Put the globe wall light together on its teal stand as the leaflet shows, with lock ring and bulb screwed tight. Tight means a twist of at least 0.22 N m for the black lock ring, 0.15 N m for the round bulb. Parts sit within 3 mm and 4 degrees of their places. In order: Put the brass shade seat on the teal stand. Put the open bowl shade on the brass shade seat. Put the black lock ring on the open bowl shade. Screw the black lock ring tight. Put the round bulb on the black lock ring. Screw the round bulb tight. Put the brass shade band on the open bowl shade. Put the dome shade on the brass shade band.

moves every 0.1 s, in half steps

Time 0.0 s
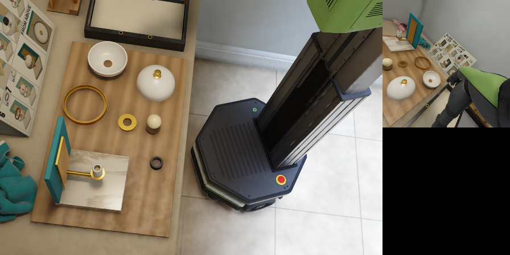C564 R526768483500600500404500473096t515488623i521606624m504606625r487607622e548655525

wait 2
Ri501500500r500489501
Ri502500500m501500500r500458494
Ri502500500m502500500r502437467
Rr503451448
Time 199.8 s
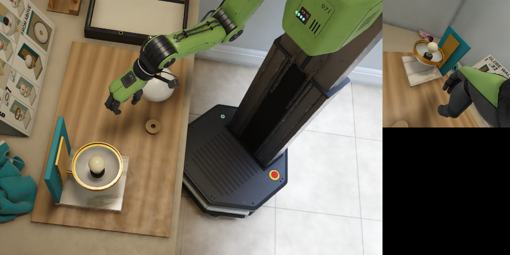C564 R498797404500600502412501453038t515521624i524573625m506573626r490540566e567770461

R534530600501520501500
R542522600501518501500
R548514600501516501500
R554506597500514503500
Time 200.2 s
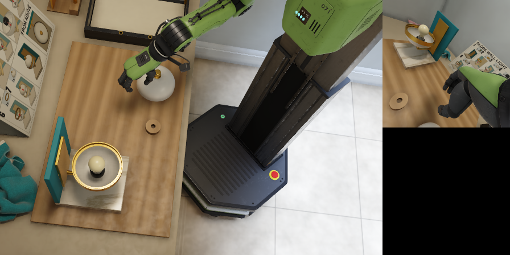C564 R507801424499600502407500464038t515520624i524574625m506573625r490540566e575768484

R558502593499512501500
R560498578497508500500
R559500563497504497500
R544516540497500497500
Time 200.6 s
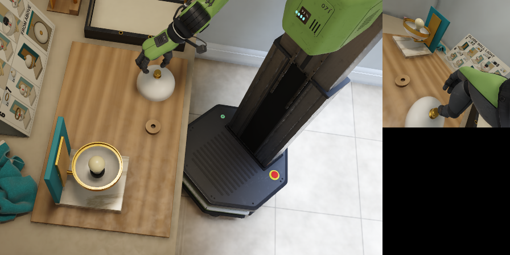C564 R518801439499600500405499469038t515520624i524574625m506573625r490540566e582758507

R526534522500496497500
R511538508501494499500
R504532501500494500500
R503520500
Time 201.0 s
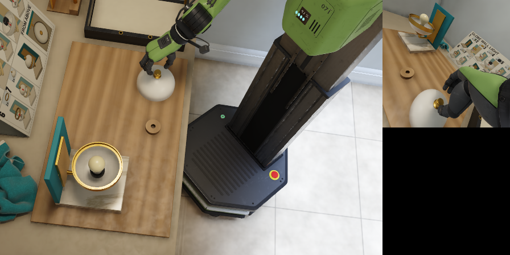C564 R521808441500600500406500465038t515520624i524574625m506573625r490540566e585756511

hold
R500500500
hold
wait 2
R500500500
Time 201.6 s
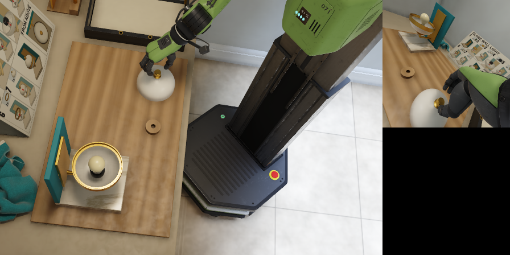C564 R521808441500600499406500465038t515520624i524574625m506573625r490540566e586756510

R500504500
R500510503500498500500
R500514503
R500512503
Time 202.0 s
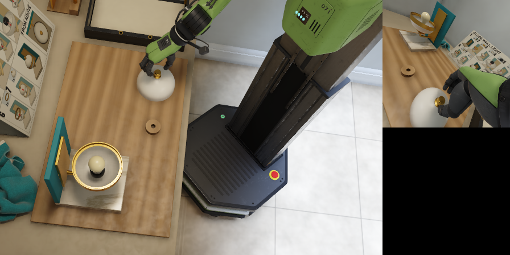C564 R521810441500600499407500464038t515520624i524574625m506573625r490540566e586756511

R500512500500498500500
R500512500
R499512499
R499510499
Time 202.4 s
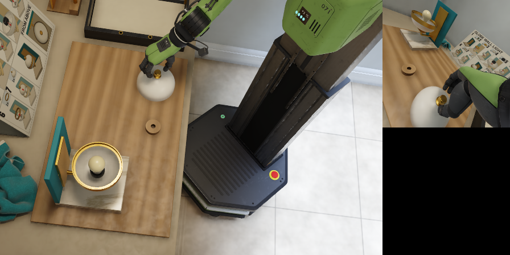C564 R520813441500600499407500463038t515520624i524574625m506573625r490540566e587756510

R500512500500498500500
R501512501
R501512501
R500512500500498500500
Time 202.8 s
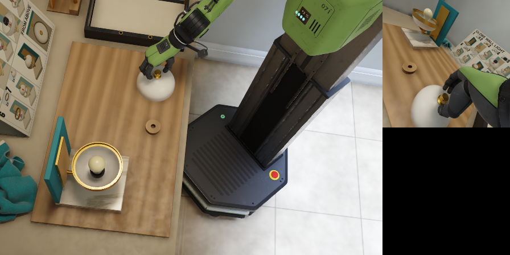C564 R521815442500600499407500462038t515520624i524574625m506573625r490540566e587757509

hold
hold
R500500500t500501500m500499500
Rt500505500i500496500m500495500
hold
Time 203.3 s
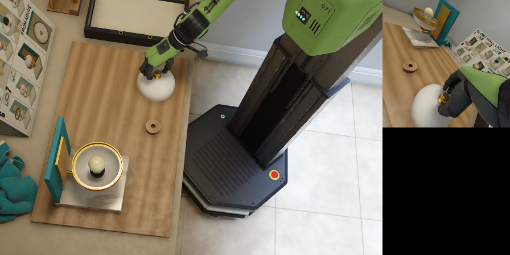C564 R520816442500600500408500462033t515523624i524572625m506570625r490540566e588757509

Rt500504500i500496500m500495500
Rt500503500i500496500m500495500
Rt500503500i500496500m500495500
Rt500503500i500496500m500495500
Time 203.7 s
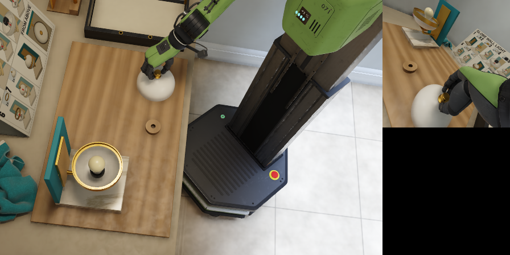C564 R520816442500600500408500462023t515527624i524567625m506564625r490540566e588757509

Rt500504500i500496500m500495500
Rt500504500i500496500m500495500
Rt500504500i500496500m500495500
Rt500499500i500496500m500500499
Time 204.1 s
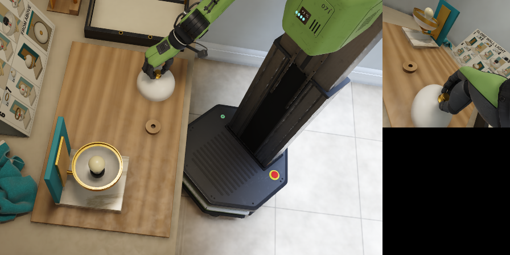C564 R520816442500600500408500462017t515529625i524562625m506560626r490540566e588757509

Ri500496500m500500499
Rt500503499i500500499m500497499
Rt501512497i499497498m500493498r500500498
Rt501517496i499494498m499491497r500500497
Rr500500497
R499486499500502500500t501514496r500500497
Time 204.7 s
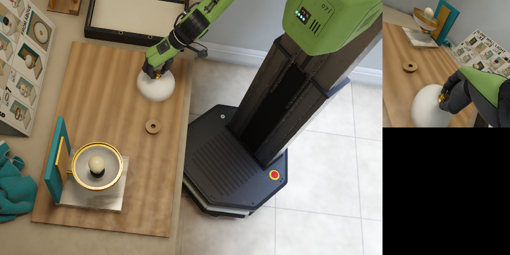C564 R521816442500600500408500462014t515531624i524560625m506559625r490540563e588757509

R496464496500506500500t501514496r500500497
R481448488501508501500t501515495i499493497m500491496r500500497
R466444475503508503500r500500497
R446454455504506504500t501517494i498492497m500490495r500501497
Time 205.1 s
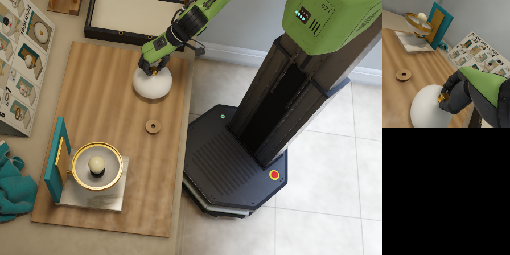C564 R516806439499600501406499467014t515531624i524560624m506559625r490540559e583758508

R427464437t501519494r500501497
R420468425503502503500m500489495
R424464420501498501500r500501498
R431456419500496500500
